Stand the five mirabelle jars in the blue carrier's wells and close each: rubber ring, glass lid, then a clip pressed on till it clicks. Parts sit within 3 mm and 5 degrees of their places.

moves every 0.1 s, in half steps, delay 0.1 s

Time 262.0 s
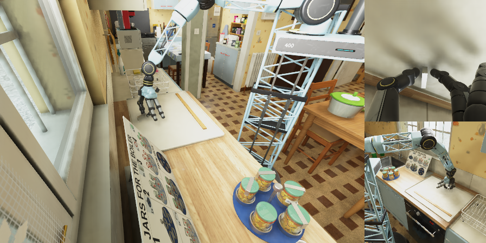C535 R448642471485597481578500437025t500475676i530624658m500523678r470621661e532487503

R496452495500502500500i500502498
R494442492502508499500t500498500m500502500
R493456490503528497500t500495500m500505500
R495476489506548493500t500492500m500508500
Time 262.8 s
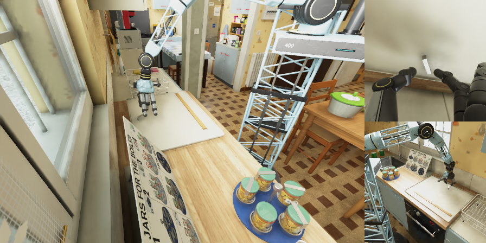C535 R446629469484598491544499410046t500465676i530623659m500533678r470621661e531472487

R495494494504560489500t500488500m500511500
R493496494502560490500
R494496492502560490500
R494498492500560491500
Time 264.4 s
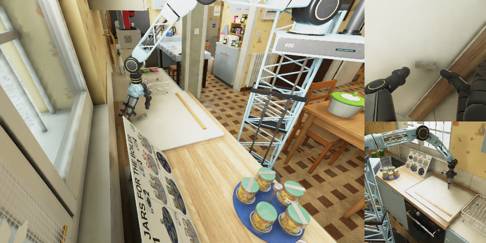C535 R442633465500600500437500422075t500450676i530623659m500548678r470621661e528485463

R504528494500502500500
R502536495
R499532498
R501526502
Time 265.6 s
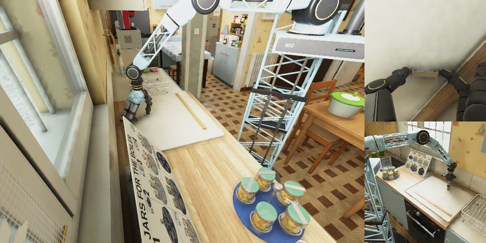C535 R443642465500600500436500423072t500451676i530622659m500546678r470620661e527493462

Rt500504499i500502498m500495499r500504496
Rt500508498i500499501m500488497r500501499
Rt500512497i500495504m500480495r500497502
Rt500514497i500492506m500479495r500494505
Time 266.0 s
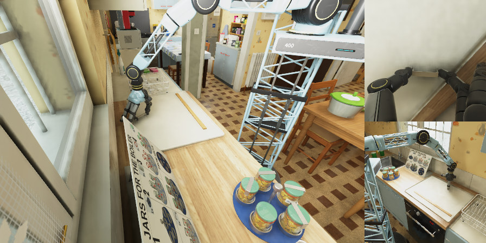C535 R443642465500600500436500423060t500457676i530621660m500540678r470619662e527493462

R500498500t500514497i500491507m500478495r500494505
R500490500i500492506r500496503
R500480500i500492505r500496502
R502468499r500497502
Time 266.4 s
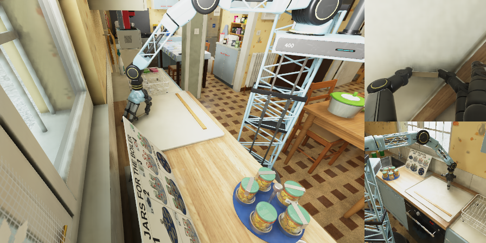C535 R443642465500600500436500423058t500458675i530612667m500539677r470611668e527492462

R502462499i500496503r500498501
R500472500i500494504r500495503
hold
Ri500500499r500495503
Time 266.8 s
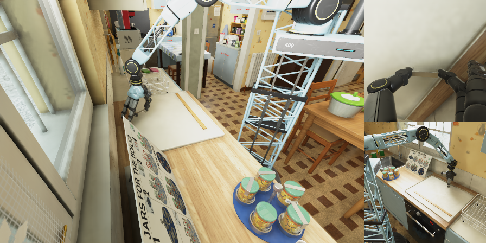C535 R443635465500600500436500423058t500458675i530606672m500539677r470607670e528486462

Ri500502499r500496502
R504496500i500500499
R522486496
R546476490i500499500r500497501
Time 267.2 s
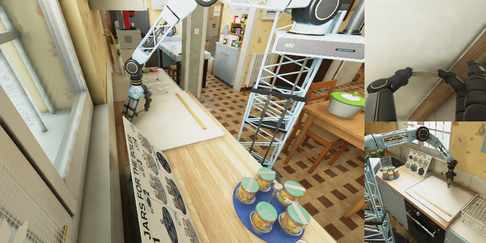C535 R443635465500600500436500423058t500458675i530605672m500539677r470601674e528486462

R575472472i500496502
R598472455500498500500i500494503r500497501
R605474436499496498500i500495502r500496501
R602478429501494497500i500496501r500496501
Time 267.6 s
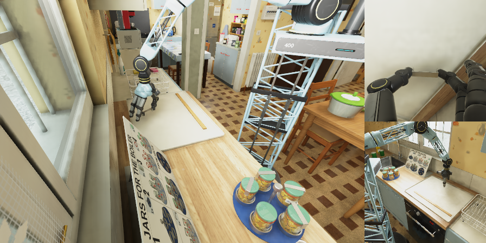C535 R457630459499600500437499423058t500458675i530599674m500539677r470598675e531470458

R597482425501492497500
R595482419501492497500e531446437
R593482415499492498500e533452432
R590484413499492498500e534458434
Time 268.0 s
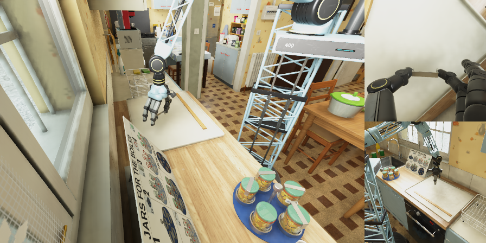C535 R478626443499600500441500420058t500458675i530595676m500539677r470594676e537456447

R587486412501490497500e534464436
R584486411501490497500
R583486407500490500500
R582486405500490500500
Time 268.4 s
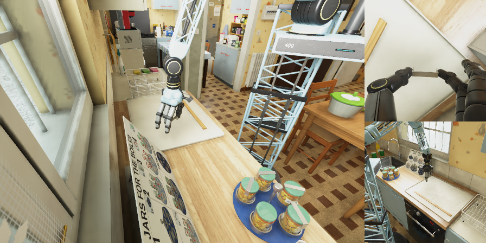C535 R497623423500600500446500416058t500458675i530595676m500539677r470594676e544447433

R582488405501488497500
R577488405501488497500
R577488405499488498500
R577488403500490500500
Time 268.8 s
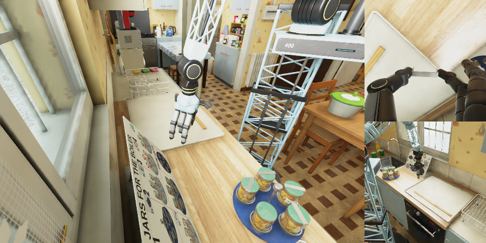C535 R514620403500600500453500412058t500458675i530595676m500539677r470594676e554442417

R576488401500490500500
R575490400499488498500
R573490400499488498500
R570490399500490500500
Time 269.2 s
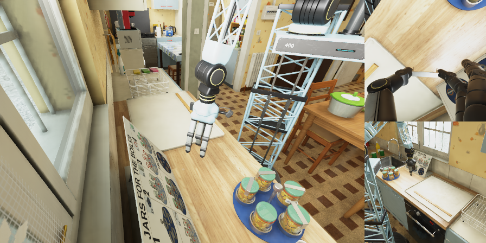C535 R530617381500600500461500408058t500458675i530595676m500539677r470594676e565439402

R570490398500490500500
R571492397500490500500
R567492397500490500500e575504433
R564492396500492500500e576508435
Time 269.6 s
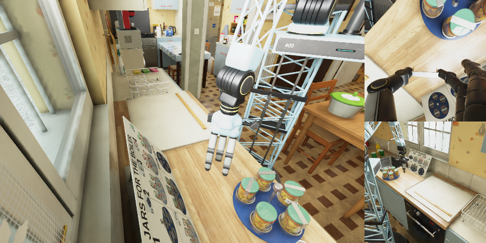C535 R545615359500600500468500405058t500458675i530595676m500539677r470594676e579439388

R565494393500492500500e569512444
R563496392500492500500
R559498394498494501500
R556498393498494501500
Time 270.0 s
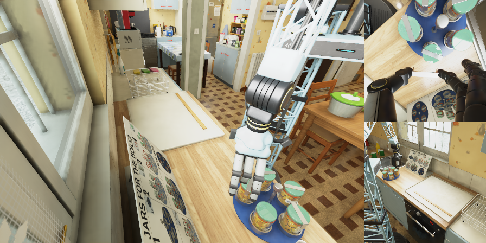C535 R558614336500600500474500404058t500458675i530595676m500539677r470594676e594441375

R549502401
R537508413
R522514437
R508518461
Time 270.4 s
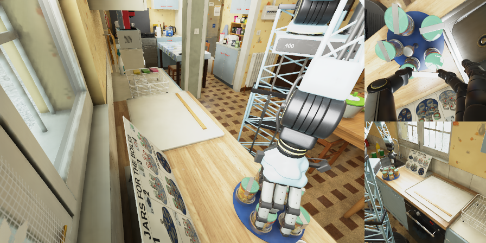C535 R569615315500600500476500403058t500458675i530595676m500539677r470594676e605447365

R501514482
hold
hold
hold
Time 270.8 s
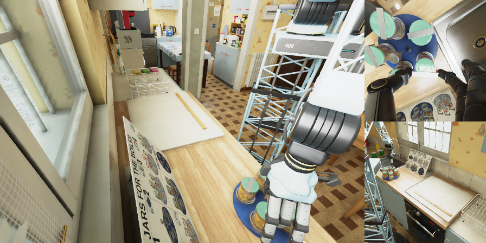C535 R570618309500600500476500403058t500458675i530595676m500539677r470594676e607452363

R500500500500498500500
R500502500
R501510502
R501520502
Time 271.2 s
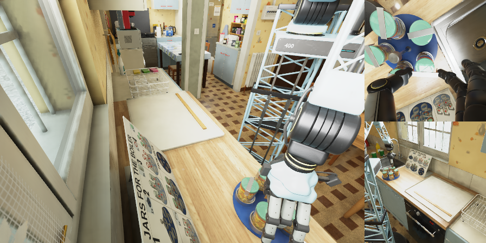C535 R570618309500600500477500403058t500458675i530595676m500539677r470594676e606452363

R501526502
R500526500
R500526500
R500524500
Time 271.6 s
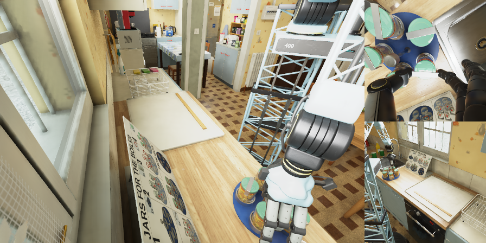C535 R570623309500600500477500403058t500458675i530595676m500539677r470594676e606455362

R500522500
R500518500
R499506503
R498500501
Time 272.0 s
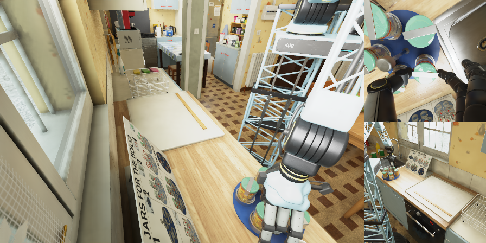C535 R570626309500600500477500403058t500458675i530595676m500539677r470594676e605459361

R498496501
R499490503
R501486502
R500486500
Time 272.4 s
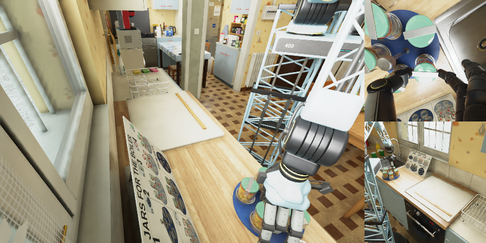C535 R570626309500600500477500403058t500458675i530595676m500539677r470594676e605458361

R500490500
hold
hold
R500496500
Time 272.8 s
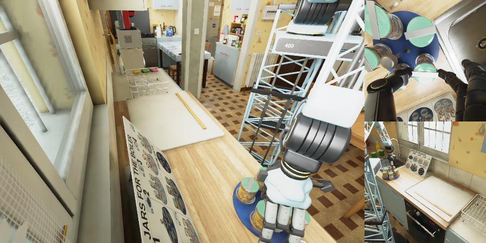C535 R570624309500600500477500403058t500458675i530595676m500539677r470594676e605456361

hold
hold
hold
R500506500
R503514501
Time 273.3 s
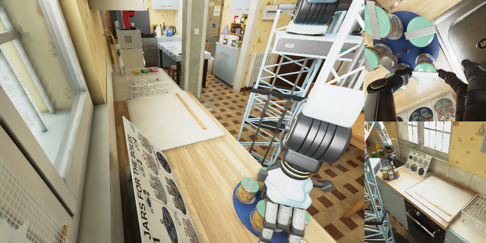C535 R570624309500600500477500403058t500458675i530595676m500539677r470594676e605456361

R503512501
R500504500t500510499i500499501m500484497
R500500500t500504500i500499500m500494500
Rt500499500i500500499m500501500
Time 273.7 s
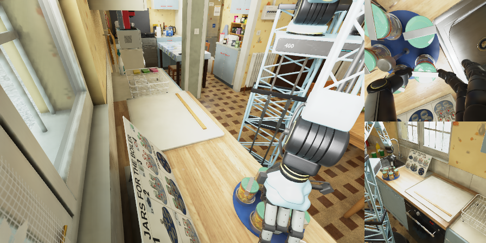C535 R570626309500600500477500403058t500458675i530595676m500539677r470594676e605458361

Ri500501500
Ri500501500m500501500
Rt500499500
Rt500497500i500503498m500503500r500504498
Rt500495500m500505500
hold
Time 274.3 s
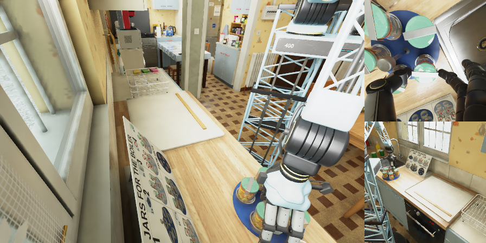C535 R570626309500600500477500403065t500455675i530597675m500542678r470596675e605458361

Rt500498500i500512494r500512494
Ri500514492m500501500r500515492
Ri500519488r500520488
Ri500516489
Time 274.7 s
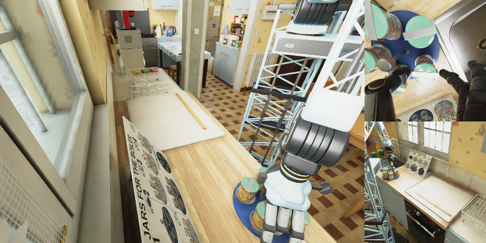C535 R570626309500600500477500403071t500452675i530609668m500546678r470609669e605458361

Ri500512491r500511491
Rr500507494
R500498500
R501486502i500502499
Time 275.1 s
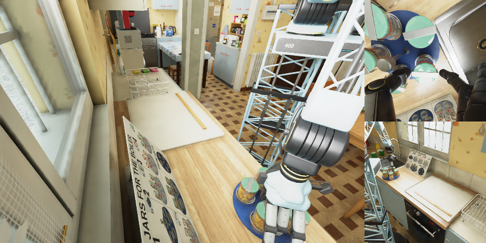C535 R570626309500600500477500403071t500452675i530623658m500546678r470623658e605458361

R501470502
R501452502
R502438504
R503426505
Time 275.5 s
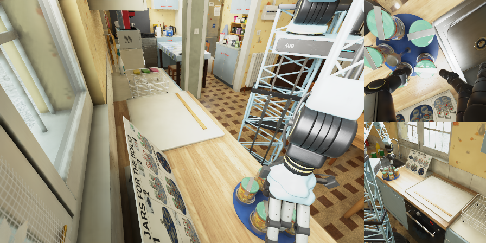C535 R570618310500600500477500403071t500452675i530625657m500546678r470624657e606453362

R505420511e522436523
R508418518
R513424525
R515440533
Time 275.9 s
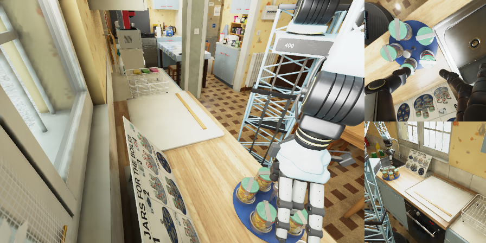C535 R572602312500600499477499403071t500452675i530625657m500546678r470624657e610439368

R518458538
R515476533
R513490523
R507498515
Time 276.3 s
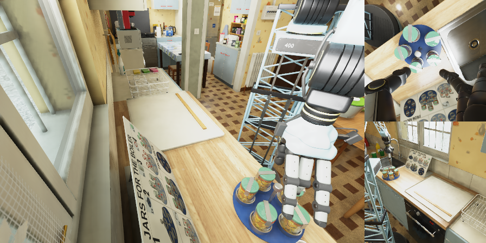C535 R575593319500600499477499403071t500452675i530625657m500546678r470624657e613429374

hold
hold
hold
hold
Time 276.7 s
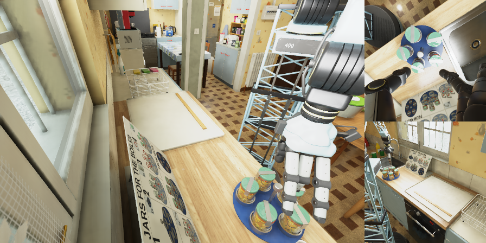C535 R576593321500600500477500403071t500452675i530625657m500546678r470624657e613428374

hold
R500500500
hold
hold
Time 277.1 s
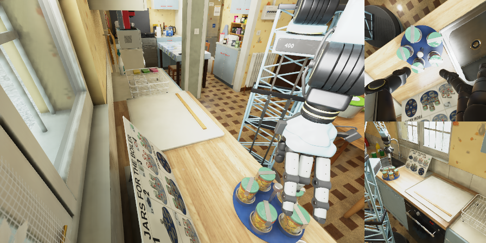C535 R576594321500600500477500403071t500452675i530625657m500546678r470624657e613428374

hold
hold
hold
hold
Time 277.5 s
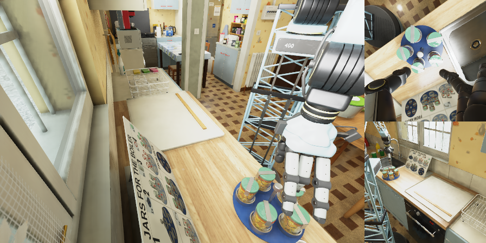C535 R576594320500600500477500403071t500452675i530625657m500546678r470624657e613428374

done
